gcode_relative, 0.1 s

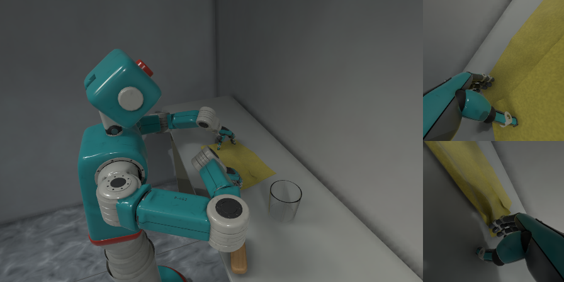R 348 -40 13, 0 0 -100, 98 19 0, 33, tips 10 9 82, 14 52 83, 3 52 83, -8 52 81, -18 53 72. L 428 175 10, 1 0 -100, -98 -20 -1, 61, tips 10 4 82, 14 -68 82, 2 -65 83, -9 -68 80, -18 -66 69. Camera 136 -535 546, 26 79 -56, 94 -33 -3

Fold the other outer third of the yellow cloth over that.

T2 G91 G1 X0.0 Y0.0 Z0.0 A0.0 B0.0 C0.0 S63.3
